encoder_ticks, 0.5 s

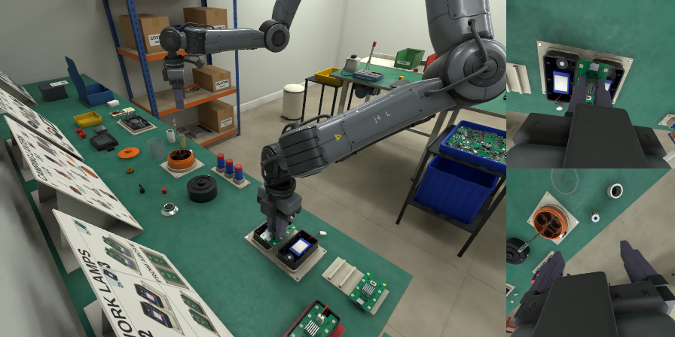R joints 18 -2 -9 78 8 -96 2, 531 -182 210, 0 0 -100, 0 -100 0, 94. L joints -11 36 -10 86 -58 -51 104, 298 373 68, 0 0 -100, 55 -83 0, 17. Torso joints 682. Base. Camera 440 815 575, -15 -81 -57, -98 18 0
2248,2025,1945,2941,2136,954,2065,94,1928,2454,1935,3026,1388,1468,3228,17,682,0,0,2048

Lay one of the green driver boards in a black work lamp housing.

2247,2025,1946,2941,2136,954,2065,94,1969,2428,1908,2987,1408,1454,3209,14,682,0,0,2048
